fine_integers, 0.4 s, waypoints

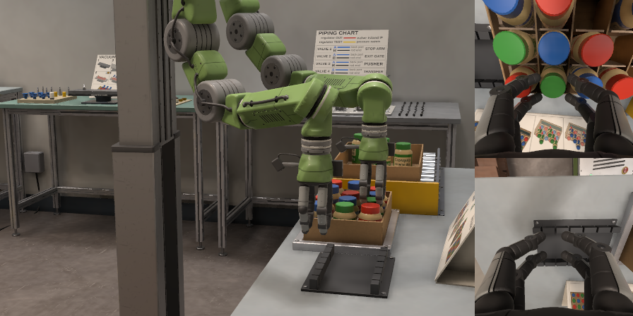R 364 -441 61, 0 0 -100, 9 100 0, 24, tips 19 -20 146, 18 20 146, -18 20 146, -18 -20 147. L 481 -132 47, 0 0 -100, 10 99 0, 41, tips 19 28 146, 18 -29 146, -18 -28 146, -18 28 146. Base. Camera 454 -1881 474, -17 97 -19, 99 17 -1
36383,-44146,6137,1433,31357,-74,2372,1852,-1987,14638,1842,1985,14621,-1842,1953,14625,-1842,-2033,14664,48150,-13191,4668,1645,31349,-66,4075,1875,2812,14605,1842,-2862,14621,-1842,-2755,14608,-1842,2756,14613,0,0,0

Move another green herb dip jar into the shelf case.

36330,-44140,6171,1435,31353,-101,2422,1853,-1951,14605,1842,2009,14625,-1842,1976,14628,-1842,-2057,14581,49487,-6394,8682,1639,31348,-30,4398,1858,3088,14598,1842,-2958,14620,-1842,-3096,14606,-1842,2982,14610,-1,2,2
